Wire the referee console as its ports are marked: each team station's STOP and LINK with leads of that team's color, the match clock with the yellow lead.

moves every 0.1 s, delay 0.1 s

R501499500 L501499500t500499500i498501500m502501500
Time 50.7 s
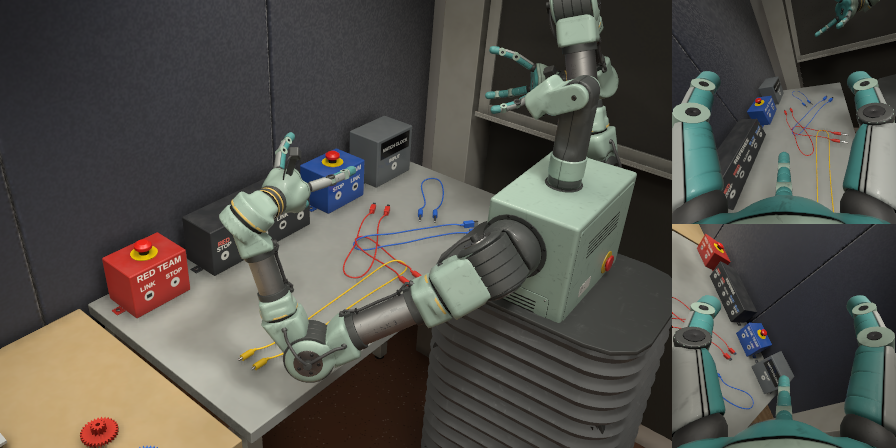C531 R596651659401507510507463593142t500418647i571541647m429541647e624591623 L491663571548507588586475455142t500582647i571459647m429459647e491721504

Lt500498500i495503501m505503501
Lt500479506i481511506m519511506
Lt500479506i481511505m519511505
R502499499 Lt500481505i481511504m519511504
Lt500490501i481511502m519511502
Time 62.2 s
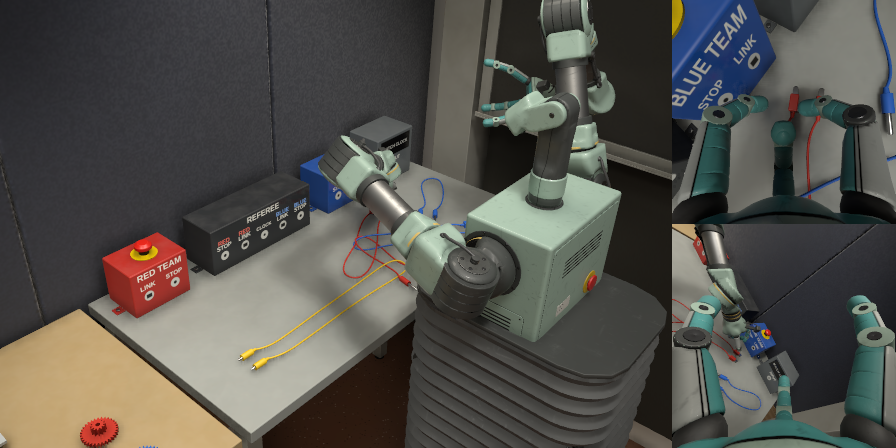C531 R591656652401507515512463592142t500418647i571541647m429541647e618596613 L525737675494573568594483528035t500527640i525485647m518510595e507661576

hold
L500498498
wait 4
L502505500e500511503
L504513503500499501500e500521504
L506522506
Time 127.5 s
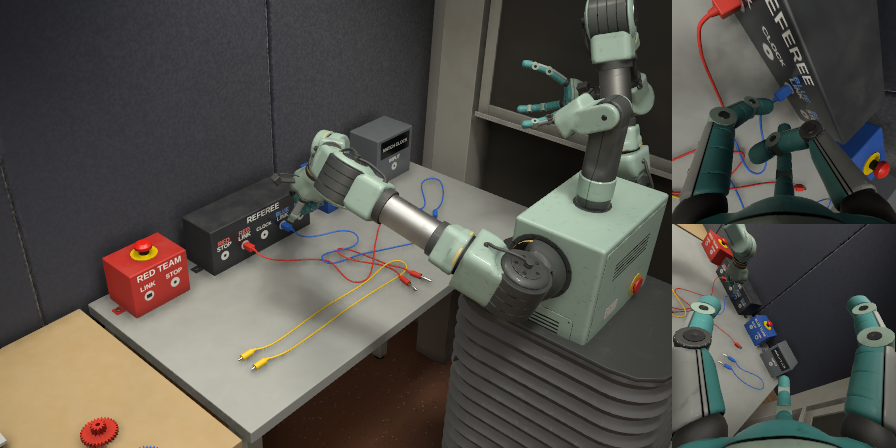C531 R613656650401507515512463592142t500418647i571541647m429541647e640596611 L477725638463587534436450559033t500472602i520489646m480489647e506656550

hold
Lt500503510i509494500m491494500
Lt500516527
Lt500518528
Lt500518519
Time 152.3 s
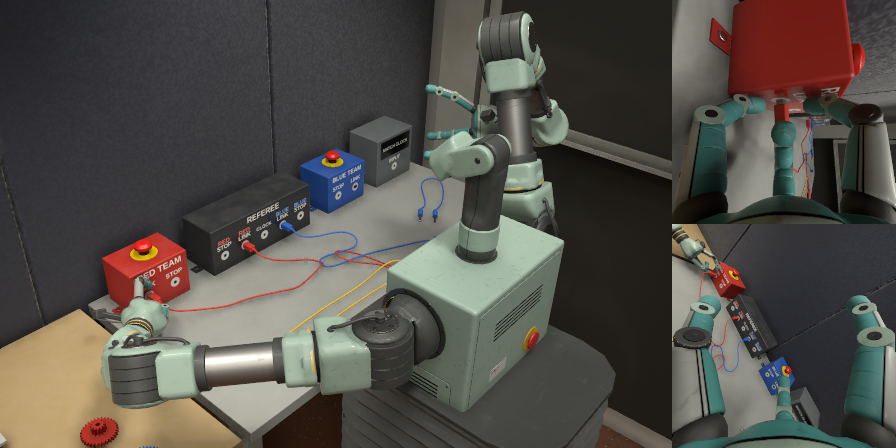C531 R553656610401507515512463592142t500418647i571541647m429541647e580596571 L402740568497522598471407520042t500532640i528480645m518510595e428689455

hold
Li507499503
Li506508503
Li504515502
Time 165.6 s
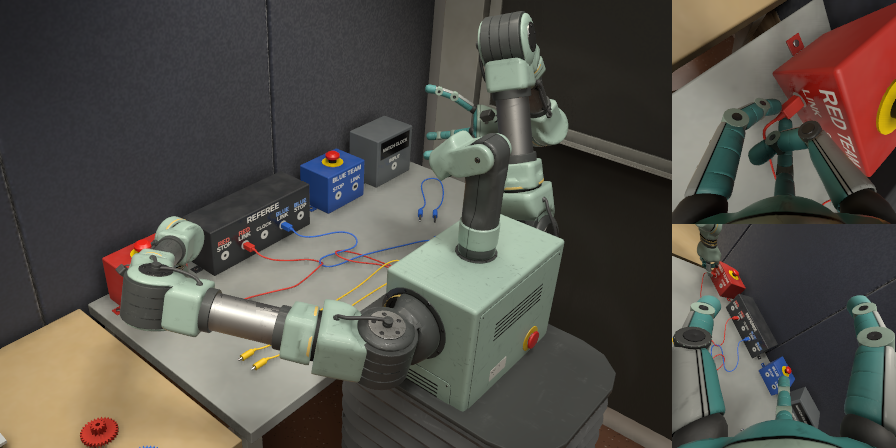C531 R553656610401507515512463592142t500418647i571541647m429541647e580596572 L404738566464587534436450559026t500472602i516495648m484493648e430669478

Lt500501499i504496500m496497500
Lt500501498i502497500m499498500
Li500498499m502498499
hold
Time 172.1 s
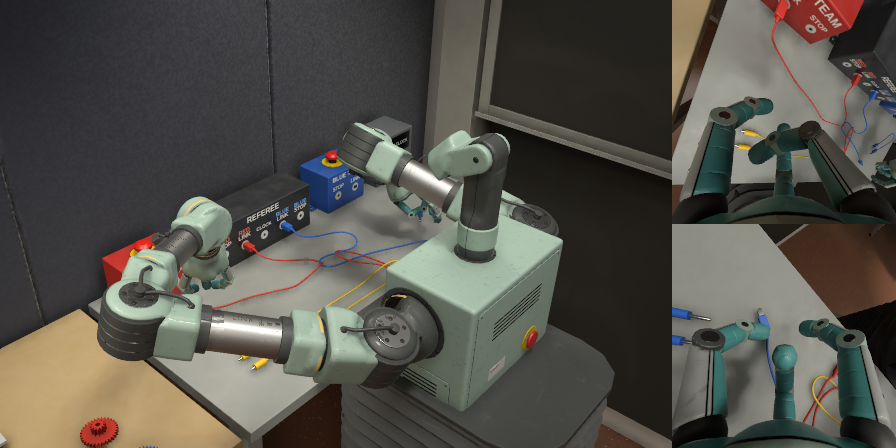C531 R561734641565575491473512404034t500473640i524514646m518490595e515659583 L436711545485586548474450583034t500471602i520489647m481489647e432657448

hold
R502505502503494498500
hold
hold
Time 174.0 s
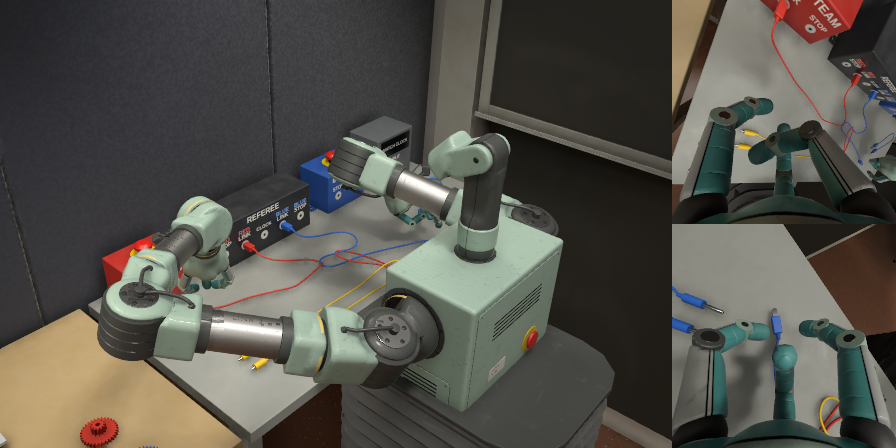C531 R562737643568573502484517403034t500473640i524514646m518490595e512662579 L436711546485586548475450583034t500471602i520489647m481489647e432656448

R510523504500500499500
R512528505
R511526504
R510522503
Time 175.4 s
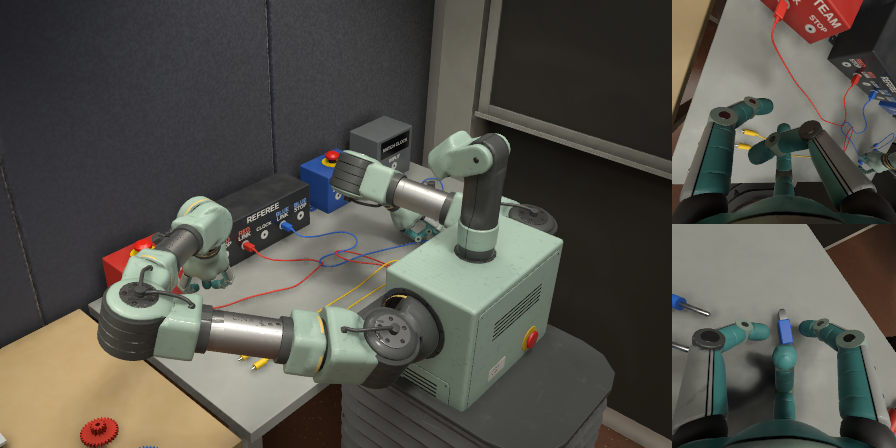C531 R567750645569572502484517403034t500473640i524514646m518490595e513671584 L436711546485586548474450583034t500471602i520489647m481489647e432656448

hold
hold
Rt500517499i492496502
Ri488493498
Ri487493497
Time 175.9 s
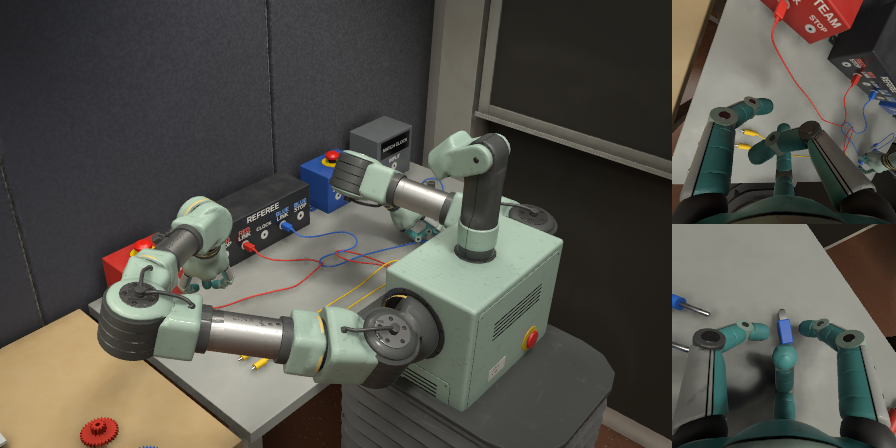C531 R567750645569572502484517403027t500481640i522513648m518490595e513671584 L436711546485586548474450583034t500471602i520489647m481489647e432656448

Rt500505500i485491494
Rt500504498i486491493
Rt500507495i486490492
hold
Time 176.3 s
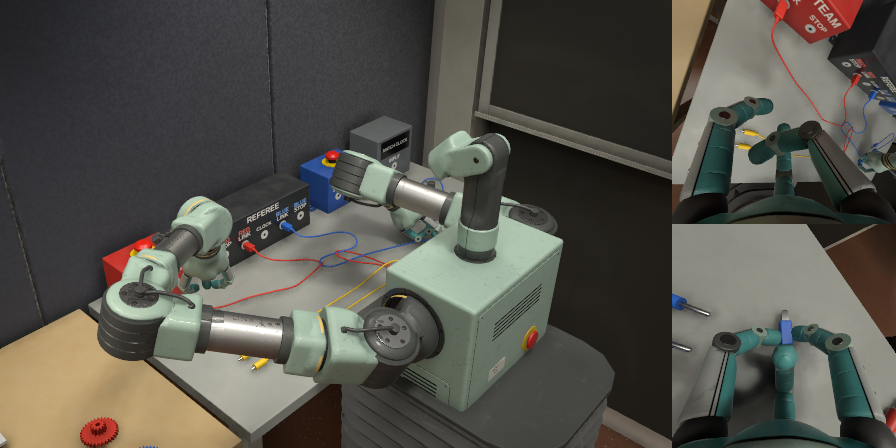C531 R567750645569572502484517403017t500488640i513510646m518490595e513671584 L436711545485586548475450583034t500471602i520489647m481489647e432656448

Rt500508494
Rt500509494
Rt500510493
hold
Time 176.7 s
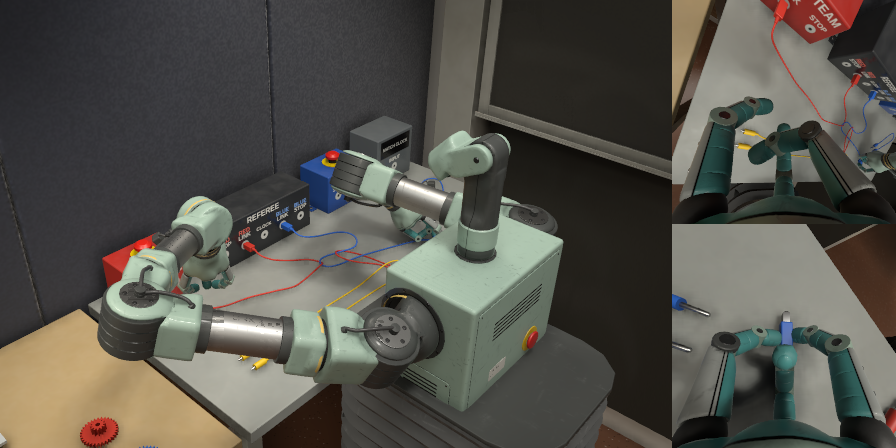C531 R567750645569572502484517403016t500488639i512510645m518490595e513671584 L436711546485586548475450583034t500471602i520489647m481489647e432656448

hold
R501494500
R501487500
R498474502501498502500
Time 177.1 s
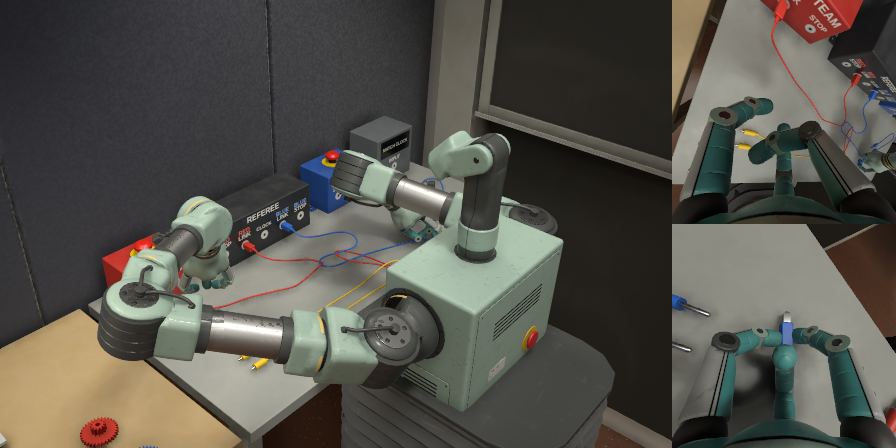C531 R567749645569572501484517403016t500489638i511512645m518490595e513671584 L436711546485586548475450583034t500471602i520489647m481489647e432656448

R496463504502495505500e502467493
R492457506503489512500e506447488
R489455507505482519500e514430487
R485455510506477524500
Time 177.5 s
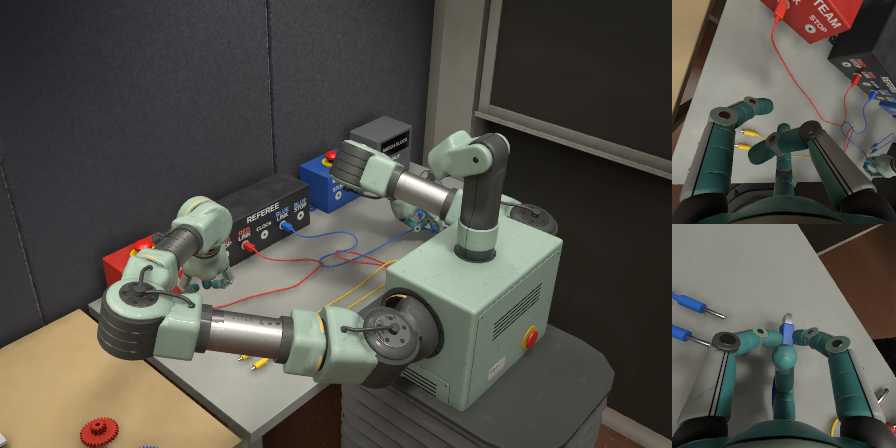C531 R565739646564577507489518402015t500489638i510512645m518490595e514657581 L436711546485586548475450583034t500471602i520489647m481489647e432656448

R483454512507474527500
R480458514507474528500
R479463515507474528500
R482473514507476526500
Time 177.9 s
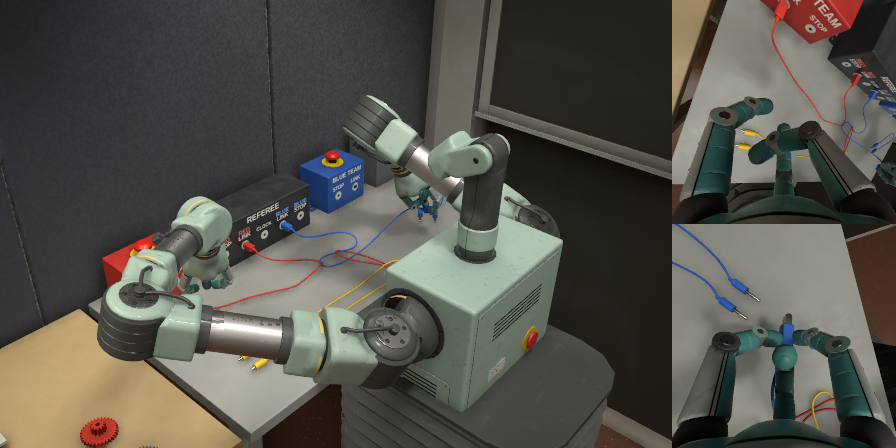C531 R558727650536590526509524403015t500490638i510512645m518490595e527630579 L436711545485586548474450583034t500471602i520489647m481489647e432656448

R485481512506479523500e569445519
R488488509505481520500e559462519
R489492508505483519500e546476517
R490495507505484518500e537486517 L501499500
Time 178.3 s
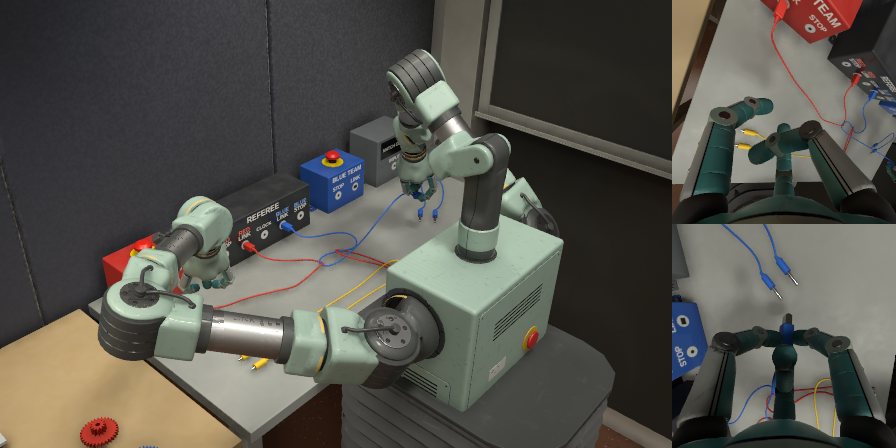C531 R552721654507593536523534409015t500490638i510512645m518490595e547615584 L436711546485586548475450583034t500471602i520489647m481489647e432656448

R491496507505484517500e533491518
R491497508505483518500e534495521
R489497510505481520500e538499526
R487498513506479522500e537505530
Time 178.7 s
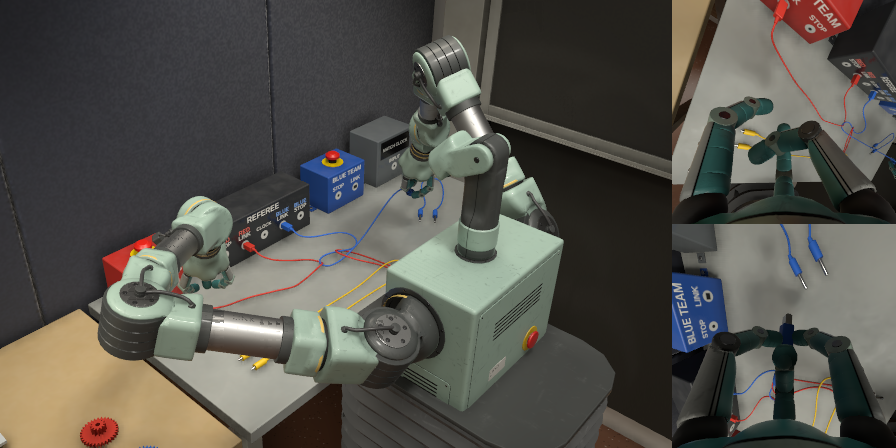C531 R548720656483590539531543415015t500490638i510513645m518490595e558612589 L436711546485586548474450583034t500471602i520489647m481489647e432656448

R485499515507477525500e533512535
R483499516508475527500e529521539
R483500516509474528500e526529543
R483501516509474529500e525536546
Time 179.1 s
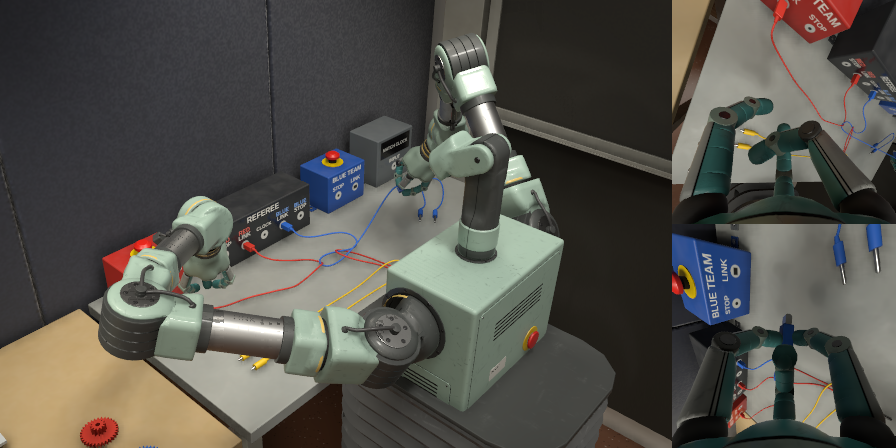C531 R542720661452580536537556426015t500490638i510513645m518490595e567617600 L436711546485586548475450583034t500471602i520489647m481489647e432656448

R482502517509473529500e523544548
R481504517508473529500e520553548
R479506518508473530500e517561547
R479507518507473530500e509571545
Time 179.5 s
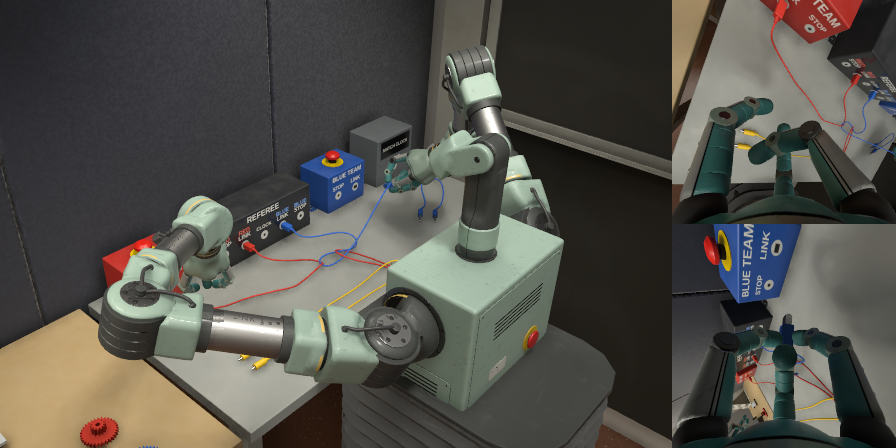C531 R535721666422558524537573443015t500490638i510513645m518490595e574630614 L436711546485586548475450583034t500471602i520489647m481489647e432657448

R479508518507474530500e498580541
R480508517507474529500e487588534
R483508513506478525500e483585526
R486506510504482520500e486573517
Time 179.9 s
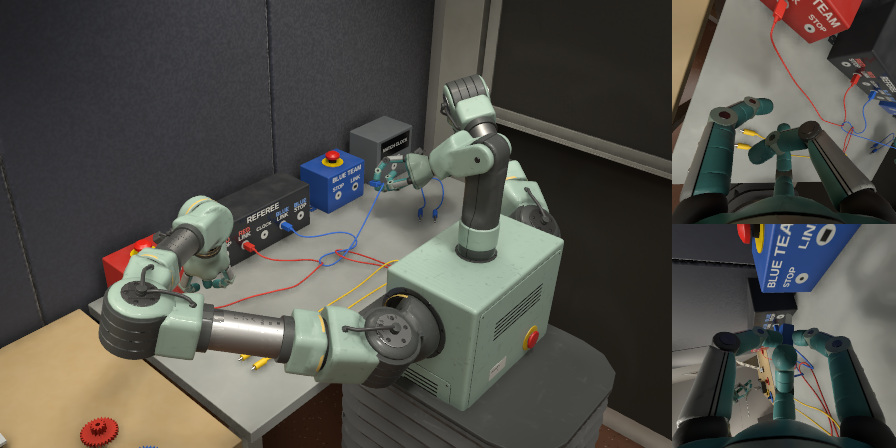C531 R528723671405531503527587458015t500490638i510513645m518490595e572654625 L436711546485586548475450583034t500471602i520489647m481489647e432656448

R491503505502489514500e491550509
R495500501501494508500
hold
hold
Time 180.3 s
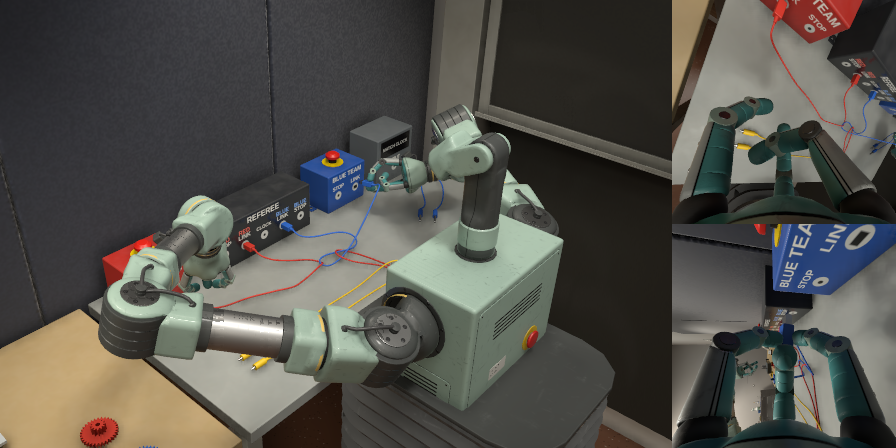C531 R525724673402517491519591463015t500490638i510513645m518490595e570666628 L436711546485586548475450583034t500471602i520489647m481489647e432656448

hold
hold
hold
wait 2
R500497498
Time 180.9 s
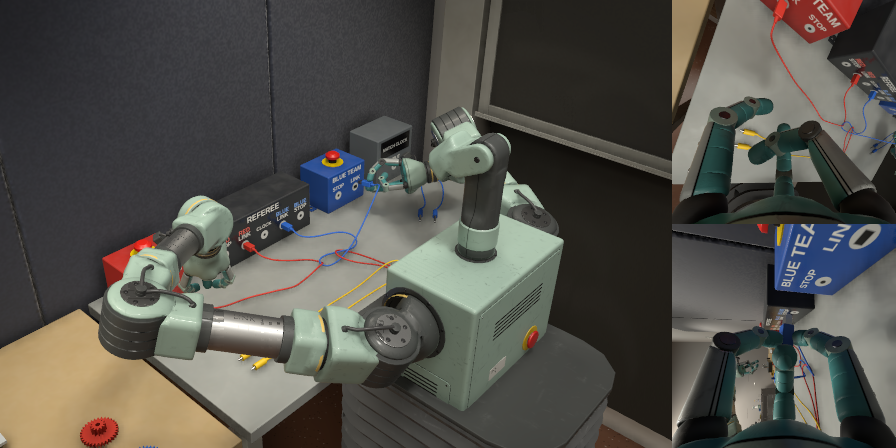C531 R525724673402516491518591463015t500490638i510513645m518490595e570666628 L436711546485586548475450583034t500471602i520489647m481489647e432656448

hold
hold
hold
hold
B500496500
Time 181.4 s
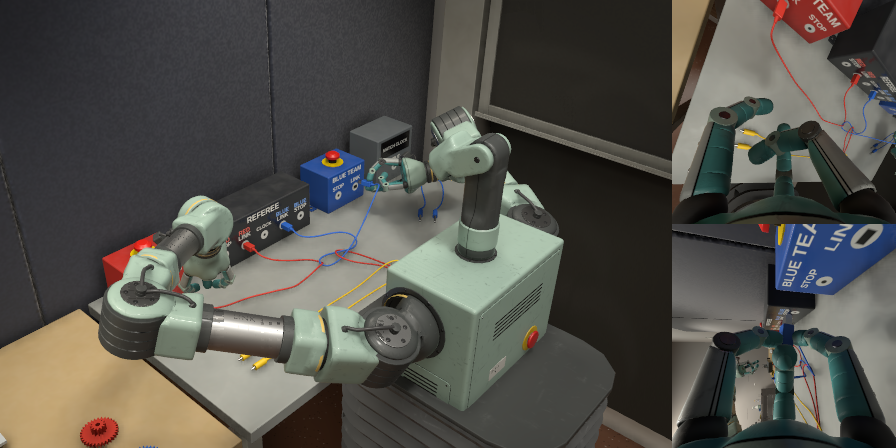C531 R525724673402516491518591463015t500490638i510513645m518490595e570666628 L436711546485586548475450583034t500471602i520489647m481489647e432656448

B500484500
B500471500
R504501503 B500465500
L506497505499500501500 B500472499
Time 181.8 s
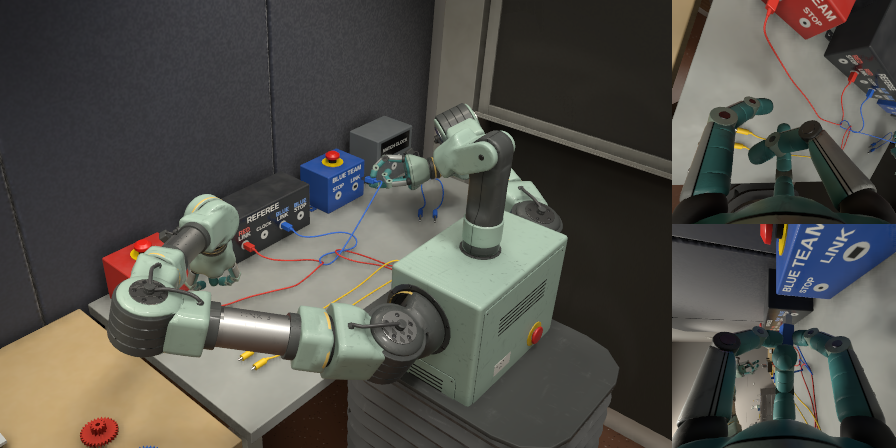C531 R531724679402516491519591464015t500490638i510513645m518490595e577666635 L442711552485586548474450583034t500471602i520489647m481489647e438656455

hold
hold
hold
hold
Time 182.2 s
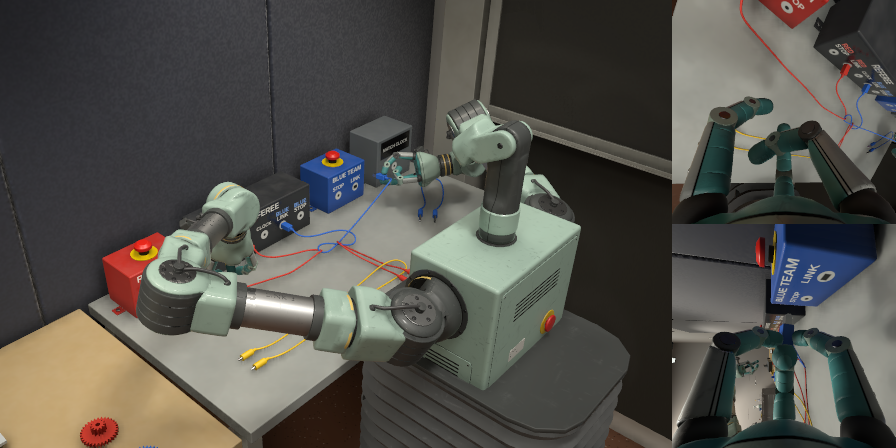C531 R533723682402516491518591464015t500490638i510513645m518490595e578665637 L444711555485587548474450583034t500471602i520489647m481489647e441657457

hold
hold
hold
hold
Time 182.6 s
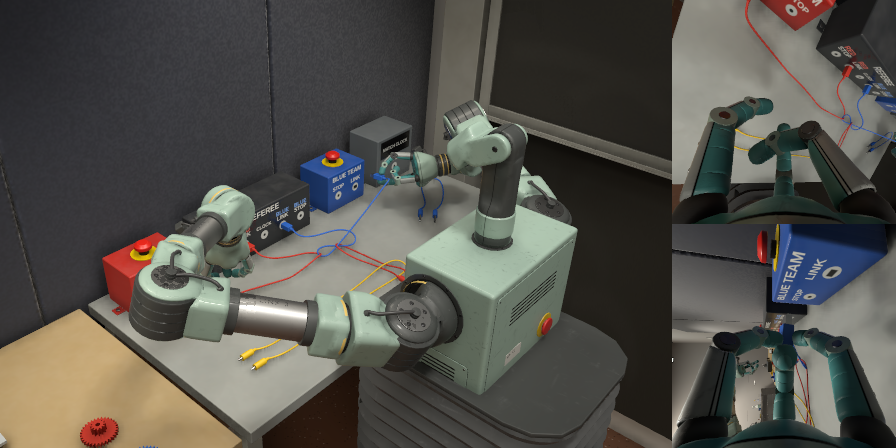C531 R534724682402516491518591463015t500490638i510513645m518490595e579666637 L445711556485587548475450583034t500471602i520489647m481489647e441656458

hold
hold
hold
R501499499
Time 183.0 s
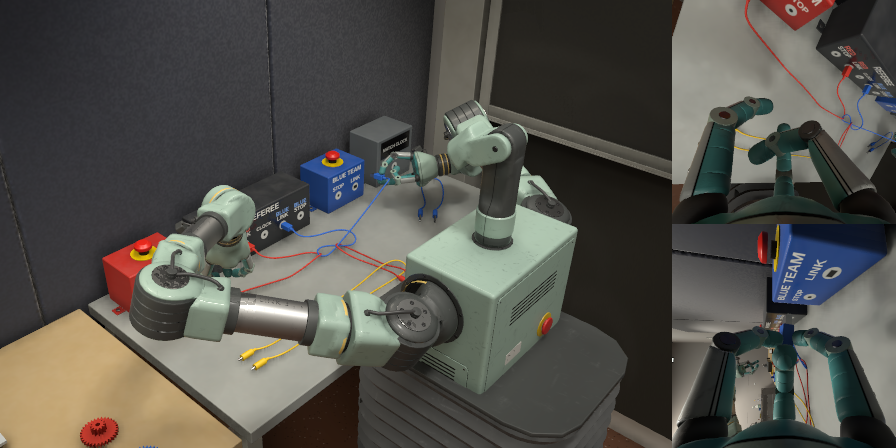C531 R533724682402516491518591464015t500490638i510513645m518490595e579666637 L445711555485587548475450583034t500471602i520489647m481489647e441656458

hold
hold
hold
hold
hold
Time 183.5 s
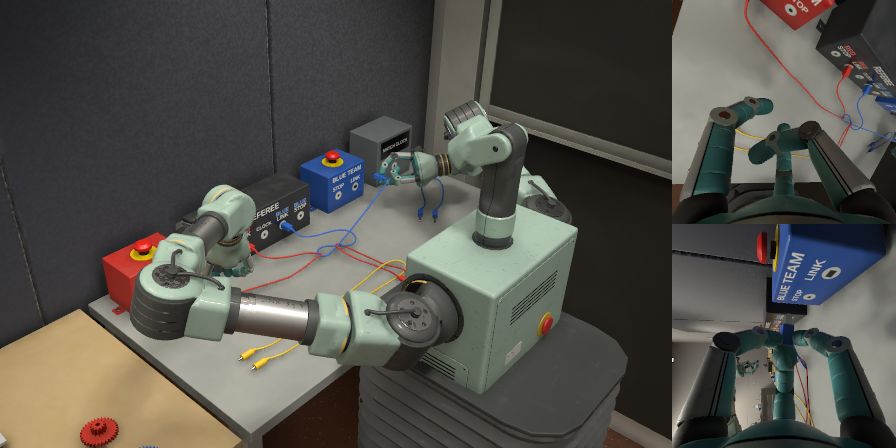C531 R533724682402516491518591463015t500490638i510513645m518490595e579666637 L445711555485587548475450583034t500471602i520489647m481489647e441656458

hold
hold
hold
hold
hold
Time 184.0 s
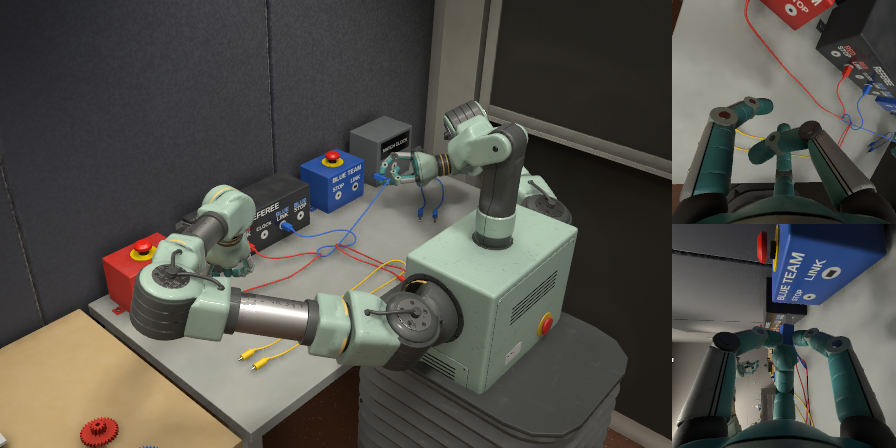C531 R533724682402516491518591463015t500490638i510513645m518490595e579666637 L445711555485587548475450583034t500471602i520489647m481489647e441656458

hold
hold
hold
hold
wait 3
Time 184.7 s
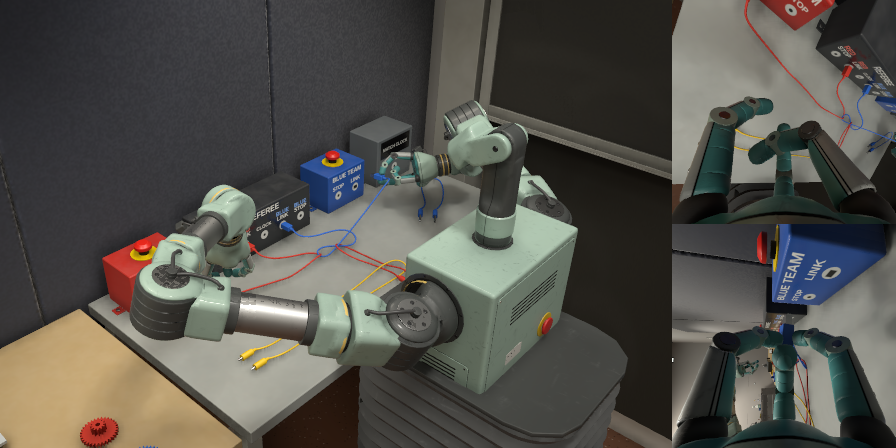C531 R533724682402516491518591463015t500490638i510513645m518490595e579666637 L445711555485587548475450583034t500471602i520489647m481489647e441656458

hold
hold
hold
hold
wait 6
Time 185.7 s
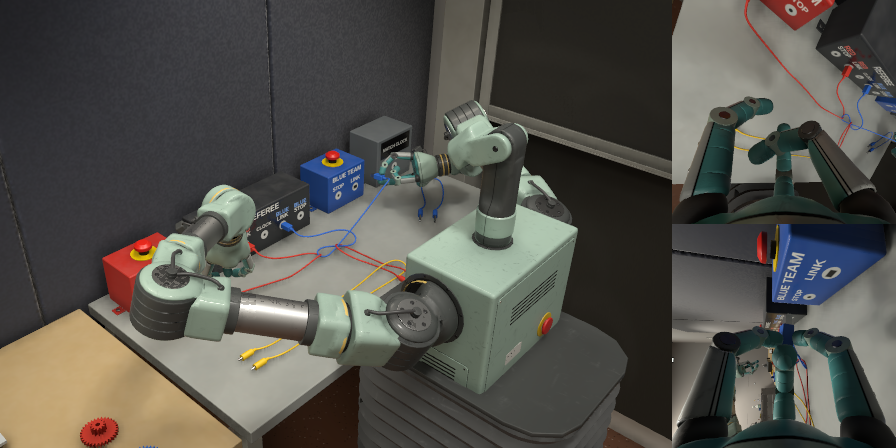C531 R533724682402516491518591463015t500490638i510513645m518490595e579666637 L445711555485587548475450583034t500471602i520489647m481489647e441656458

hold
hold
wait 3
R498503502501500500500
R495508505503500500500
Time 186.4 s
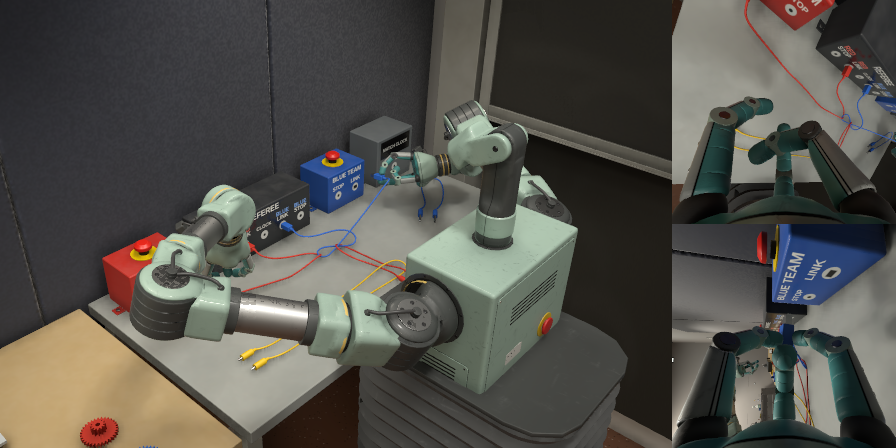C531 R533724682402516491518591464015t500490638i510513645m518490595e579666637 L445711555485587548475450583034t500471602i520489647m481489647e441656458

R490516509505501500500e490528502
R487522512507501501500e486538500
R485525514509502501500e482543498
R485526513509501501500e483547497 Le500500502
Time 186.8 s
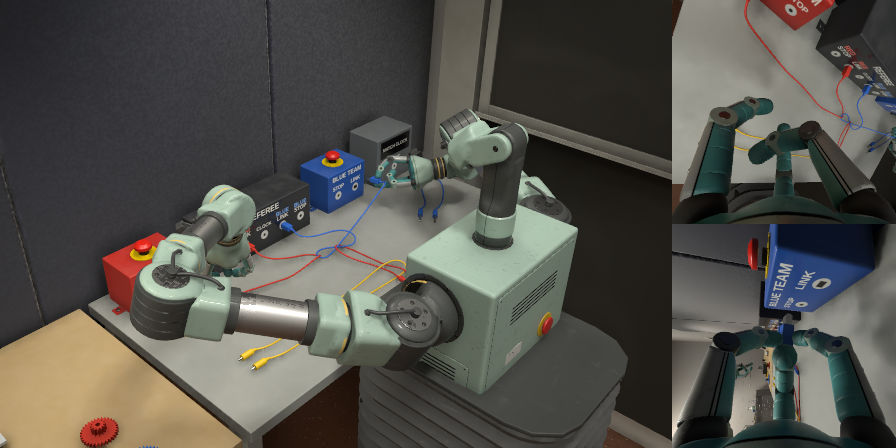C531 R530730686402516493518593469015t500490638i510513645m518490595e576675637 L445711555485587548475450583034t500471602i520489647m481489647e441656458

R486524512507501501500e486546495
R487523510505501501500e489547495
R490518508e494538495
R493513505e497529496
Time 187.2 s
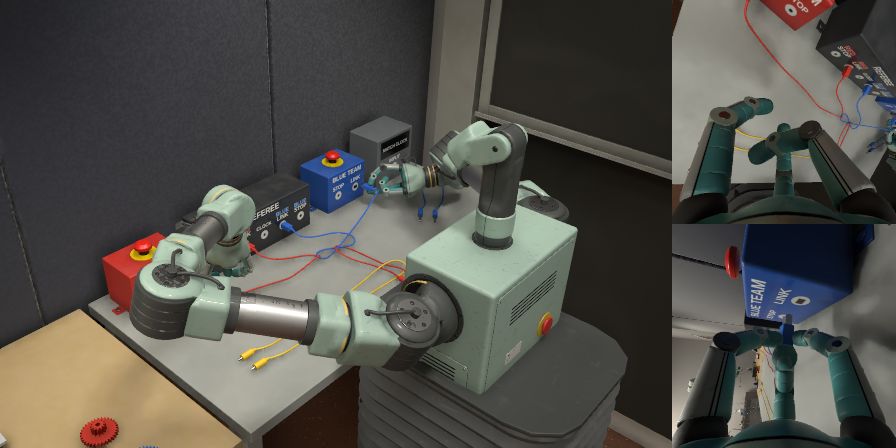C531 R526738690401516494517595475015t500490638i510513645m518490595e572688636 L445711555485587548475450583034t500471602i520489647m481489647e441656458

R496507502e498519497
hold
hold
hold
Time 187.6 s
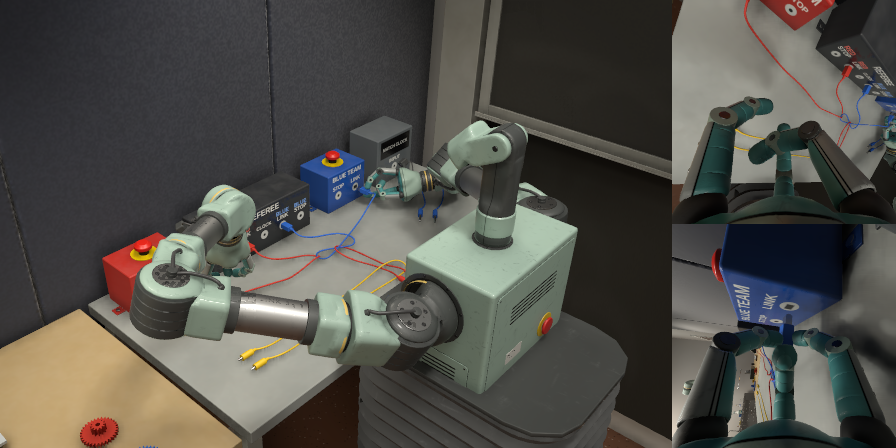C531 R524740691401516495517595475015t500490638i510513645m518490595e571692635 L445711555485587548475450583034t500471602i520489647m481489647e441656458

hold
hold
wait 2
R502498498
hold
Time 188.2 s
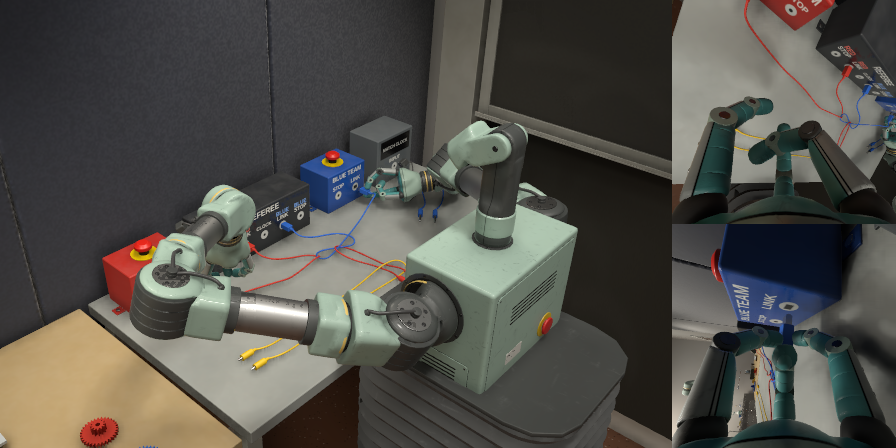C531 R524740691401516495516595475015t500490638i510513645m518490595e571693635 L445711555485587548475450583034t500471602i520489647m481489647e441656458

hold
hold
hold
hold
hold
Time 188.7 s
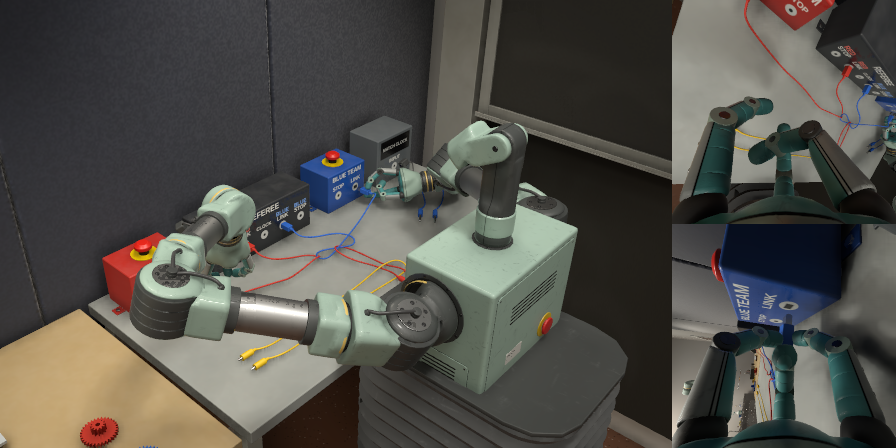C531 R525740691401516495516595475015t500490638i510513645m518490595e571692635 L445711555485587548475450583034t500471602i520489647m481489647e441656458

hold
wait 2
R499498500502501499500
R497498502503501498500
R495498504504502498500e493503496
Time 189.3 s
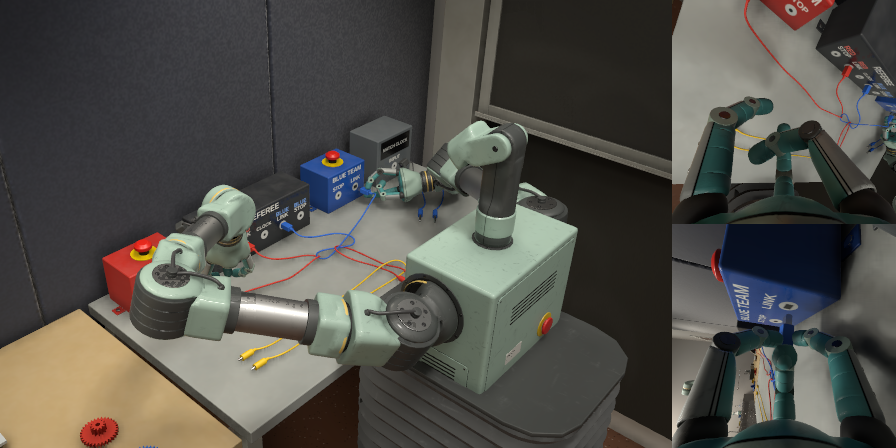C531 R524740691401516496517596476015t500490638i510513645m518490595e571692635 L445711555485587548475450583034t500471602i520489647m481489647e441656458

R494498505503501498500e495508496
R493499505e496511496
R493498504e499513498
R494499504501501500500e500512499
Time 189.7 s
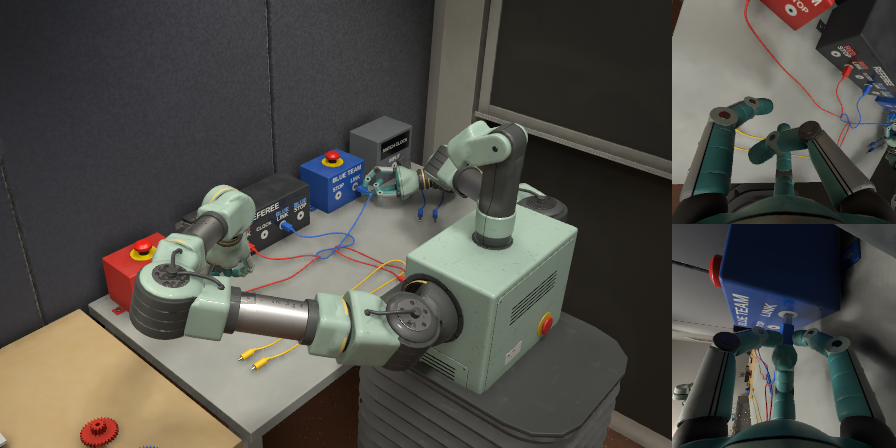C531 R522740693402518497518596479015t500490638i509513645m518490595e570694634 L445711555485587548475450583034t500471602i520489647m481489647e441656458

R495498504e501511499
R495498504e502512500
R495499503e502511499
R495499501500500500500
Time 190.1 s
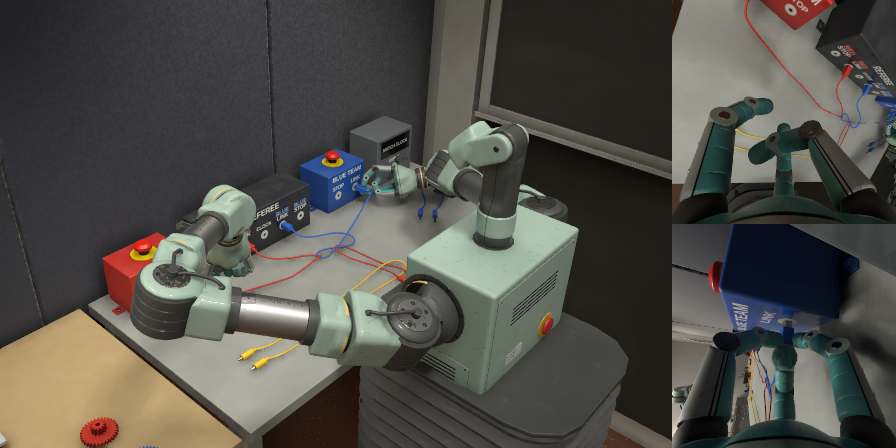C531 R521740695402518498518596479015t500490637i507514644m518490595e570697634 L445711555485587548475450583034t500471602i520489647m481489647e441656458

hold
hold
hold
hold
hold
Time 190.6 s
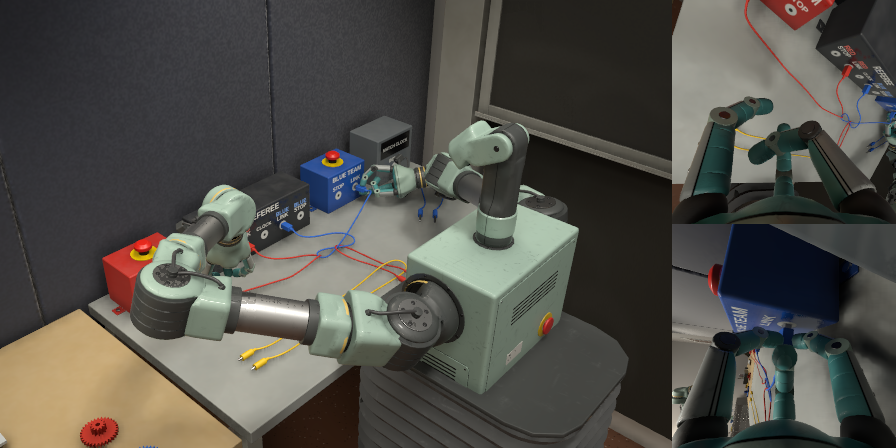C531 R521740695402518498518596479015t500490637i506514644m518490595e570698634 L445711555485587548475450583034t500471602i520489647m481489647e441656458

hold
hold
hold
Rt500491503i503500499
Rt500486502i509502499
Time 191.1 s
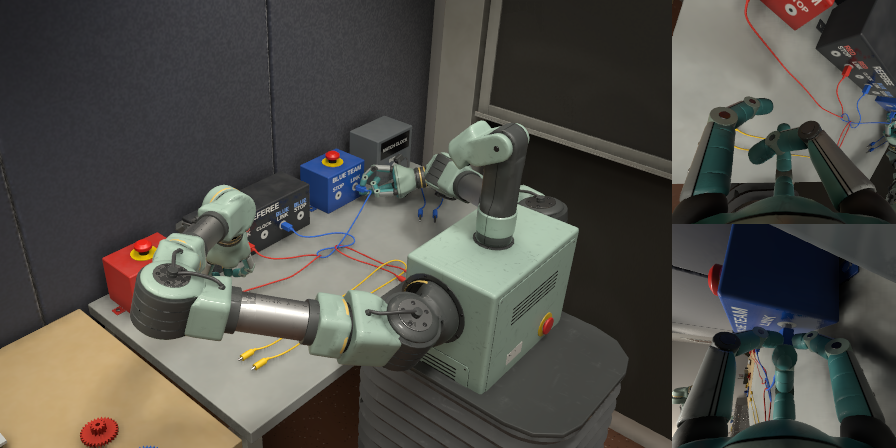C531 R521740695402518498518596479015t500489637i506514643m518490595e570698634 L445711555485587548475450583034t500471602i520489647m481489647e441656458

Rt500488500i513496499
Rt500489499i515492499
Rt500489501i516501502
Rt500492502i514508504
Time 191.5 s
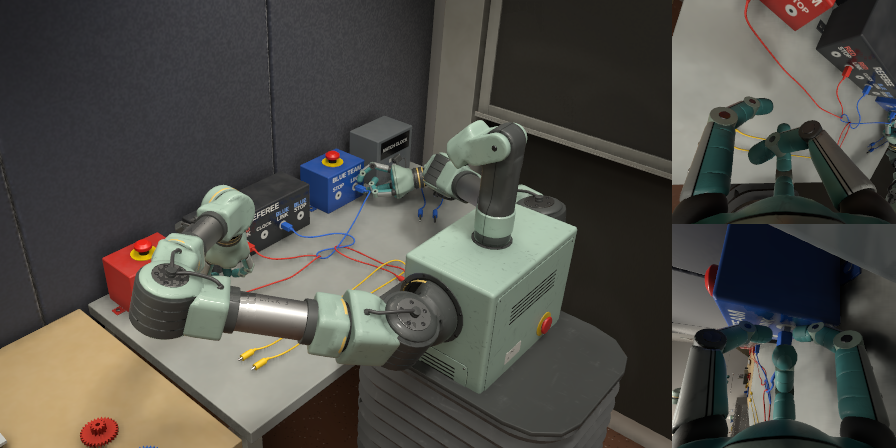C531 R520740695402518498518596479030t500473638i519509642m518490595e569698634 L445711555485587548475450583034t500471602i520489647m481489647e441656458

Rt500496502i515514505
Ri515515504
Ri516513503
Ri517509503
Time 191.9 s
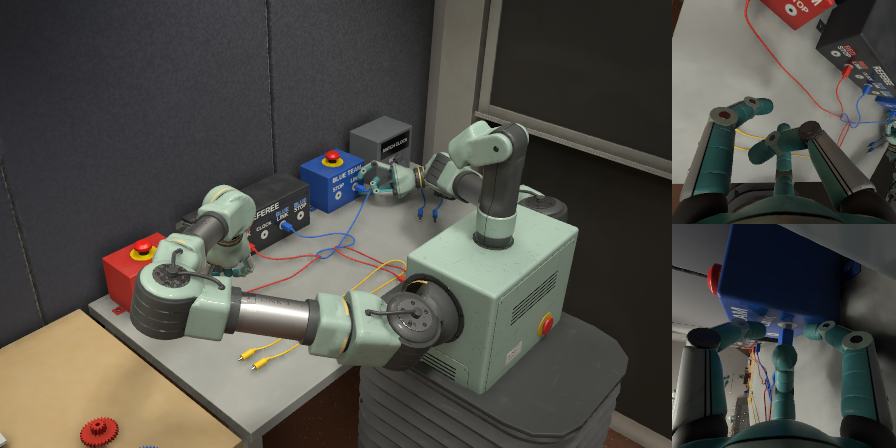C531 R520740695402518498518596479042t500469640i526523645m518490595e570697634 L445711555485587548475450583034t500471602i520489647m481489647e441656458

Ri517501503
Ri517493503
Ri513491503
Ri510489503
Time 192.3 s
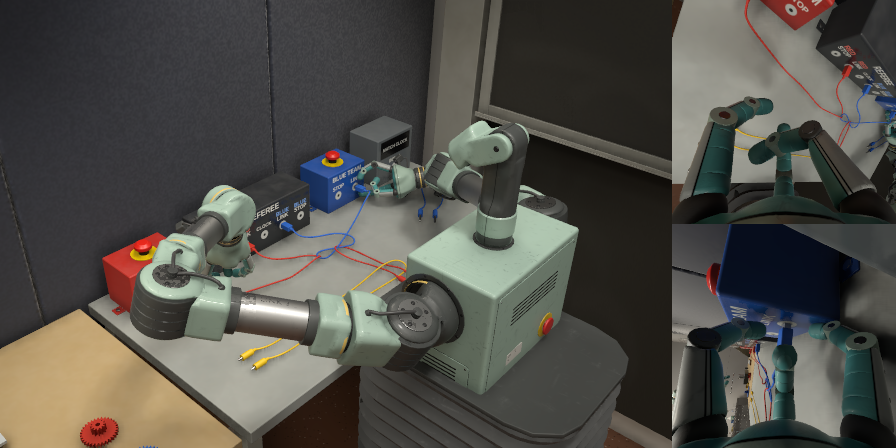C531 R521740695402519498519596478043t500469640i528524646m518490595e569697634 L445711555485587548475450583034t500471602i520489647m481489647e441656458

R499497500t500501500i509488503
R504495500i508488503
R510493499i509488502e502505500
R516492499i511489501e503506500
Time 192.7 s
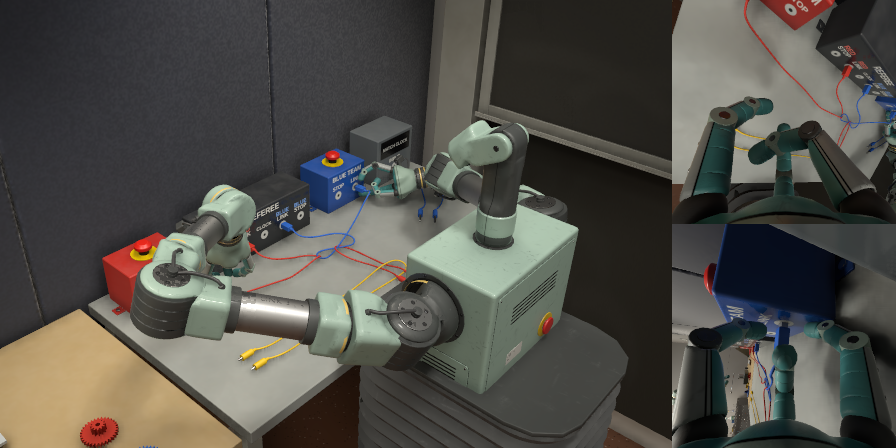C531 R522740695402519498519596478038t500470640i526517647m518490595e570697634 L445711556485587548475450583034t500471602i520489647m481489647e441656458

R519493499i513492499
R521494499i512500497
R521495499i505508497
R517496499i496510499
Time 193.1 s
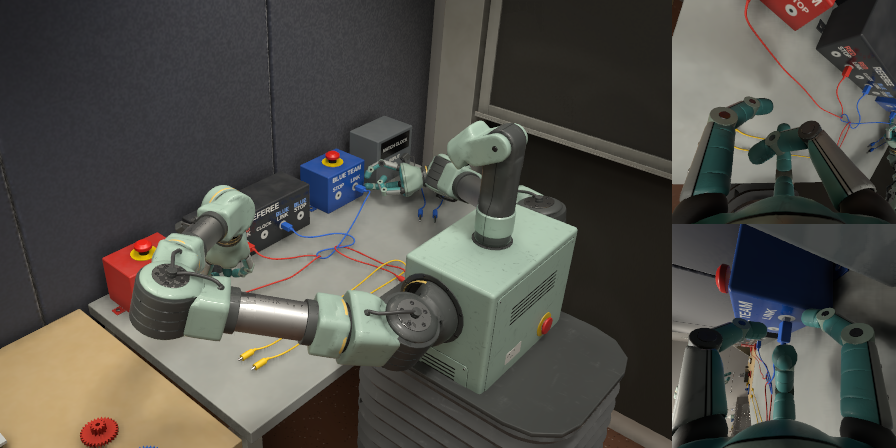C531 R527739695402518498518596479044t500470640i538512645m518490595e571698634 L445711555485587548475450583034t500471602i520489647m481489647e441656458

Ri492506501
R505497498i493501501
hold
hold
